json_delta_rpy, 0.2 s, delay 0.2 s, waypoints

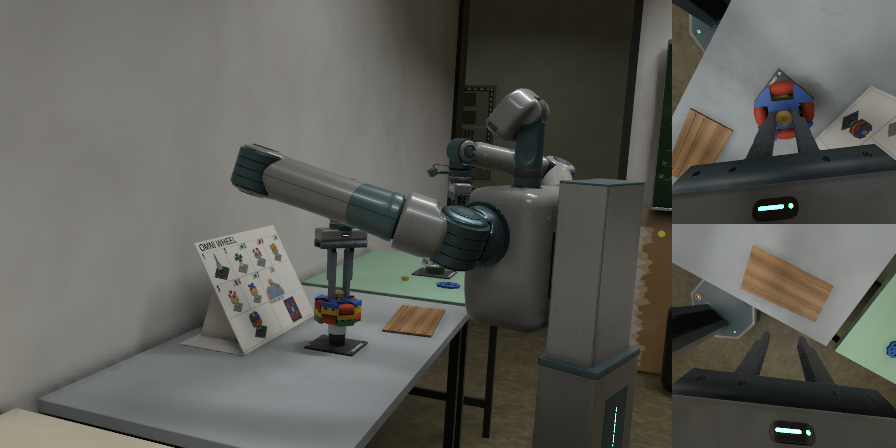R 421 -314 255, 0 0 -100, 66 -75 0, 52. L 490 118 144, 0 0 -100, 37 93 0, 29. Base. Camera -627 1360 540, 67 -73 -13, -73 -68 4

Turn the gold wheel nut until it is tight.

{"right": {"position": {"x": -0.2, "y": 0.3, "z": -0.2}, "rotation": {"roll": 0.0, "pitch": 0.3, "yaw": 0.5}}, "left": {"position": {"x": 0.5, "y": -0.1, "z": 1.1}, "rotation": {"roll": 0.0, "pitch": 0.1, "yaw": -57.4}, "grip": 0.00}, "base": {"forward": -0.2, "left": 0.1, "turn_left": 0.0}}
